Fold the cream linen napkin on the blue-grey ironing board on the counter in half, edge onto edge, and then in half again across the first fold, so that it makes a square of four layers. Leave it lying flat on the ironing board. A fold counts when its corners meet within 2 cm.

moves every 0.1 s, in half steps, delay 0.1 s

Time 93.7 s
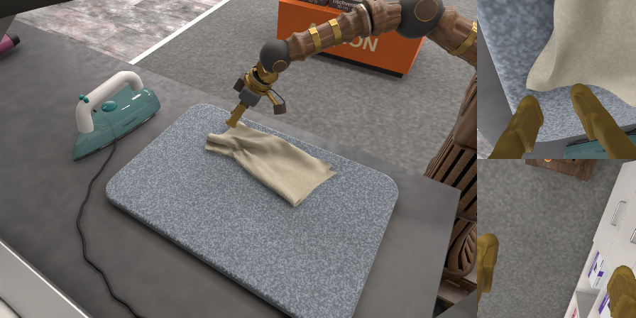C548 R622596475500600500446500416100e695534502 L494643414453588505474491404028e597574414

L513480501511454493500
L513482501511454493500
L513480501509454492500
L514482499508458493500
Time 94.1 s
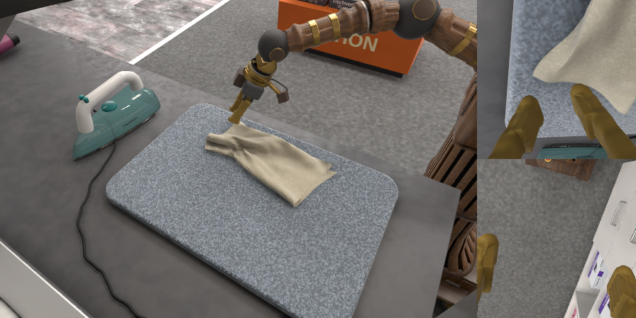C548 R622596475500600500446500416100e695534502 L495640415456590498498497400028e597576417

L514486499506466494500
L513490498505478496500
L513494498503488499500
hold
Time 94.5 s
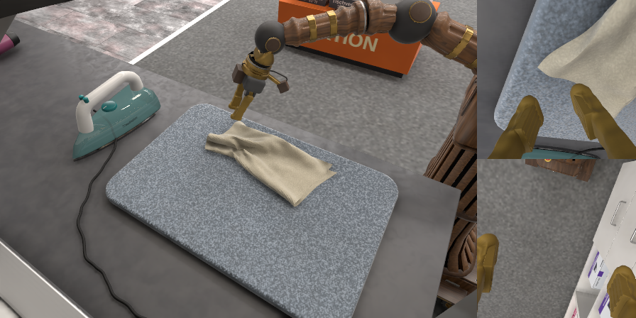C548 R622596475500600500446500416100e695534502 L495638415460591493515500401028e596579417

L511498497502498501500
hold
hold
hold
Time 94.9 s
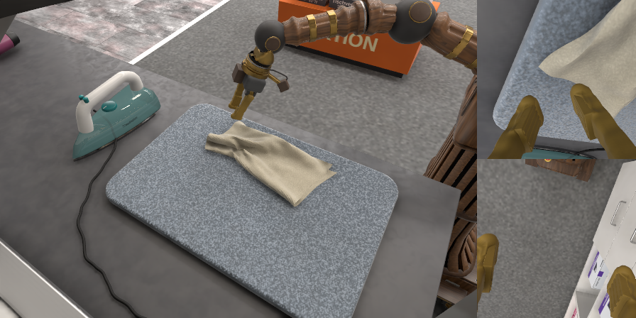C548 R622596475500600500446500416100e695534502 L495638415460591493517500401028e596579417

L505494484501510503508
L500490472502518508500
L492484454503530511500
L488482440503540515500
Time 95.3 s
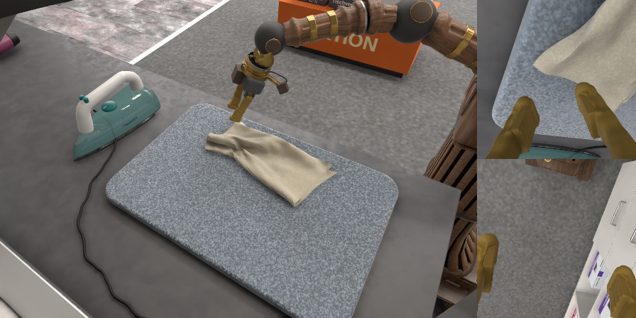C548 R622596475500600500446500416100e695534502 L494637413458591496512501401036e596578416

L486482432503546518500e476500438
L488488426503548518500
L491492423503550518500
L496496424502548517500
